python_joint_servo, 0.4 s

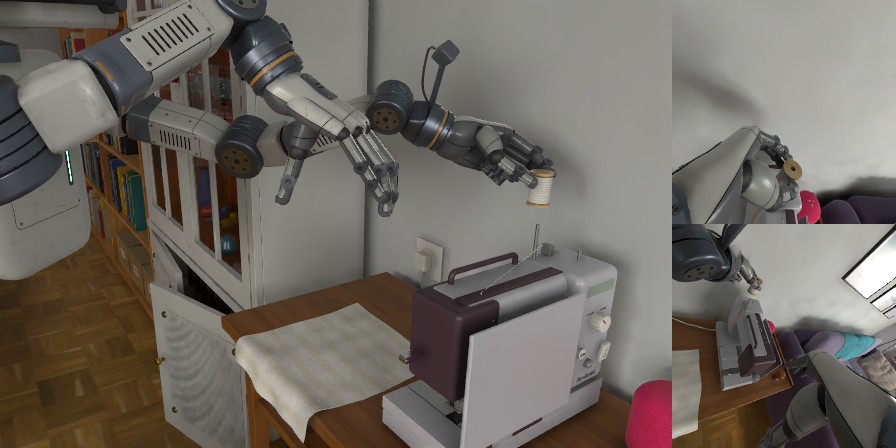R joints 93 28 -68 93 -120 95 -122, 526 -69 349, 0 0 -100, 100 0 0, 96, tips 15 -12 123, 21 106 124, 4 106 125, -13 107 122, -28 104 102. L joints 71 4 -27 45 0 -51 100, 766 125 340, 72 -48 -51, -55 -83 1, 24, tips 15 -26 124, 24 -65 125, 7 -65 126, -10 -42 56, -22 -42 51. Torso joints 567. Camera 651 -641 512, -20 93 -32, 98 21 0
right.servo_j([1.616, 0.484, -1.186, 1.618, -2.093, 1.660, -2.137])
right.gripper.move(0.096)
right.move_thumb(0.015, -0.012, 0.123)
right.move_index(0.021, 0.106, 0.124)
right.move_middle(0.004, 0.106, 0.125)
right.move_ring(-0.013, 0.107, 0.122)
right.move_little(-0.028, 0.104, 0.102)
left.servo_j([1.236, 0.075, -0.466, 0.788, 0.000, -0.891, 1.749])
left.gripper.move(0.024)
left.move_thumb(0.015, -0.026, 0.124)
left.move_index(0.024, -0.065, 0.125)
left.move_middle(0.007, -0.065, 0.126)
left.move_ring(-0.010, -0.042, 0.056)
left.move_little(-0.022, -0.042, 0.051)
torso.move(0.567)

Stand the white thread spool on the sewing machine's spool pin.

left.servo_j([1.256, 0.057, -0.469, 0.738, -0.019, -0.871, 1.767])
left.gripper.move(0.009)
left.move_thumb(0.017, -0.047, 0.118)
left.move_index(0.022, -0.055, 0.122)
left.move_middle(0.006, -0.053, 0.121)
left.move_little(-0.021, -0.041, 0.052)
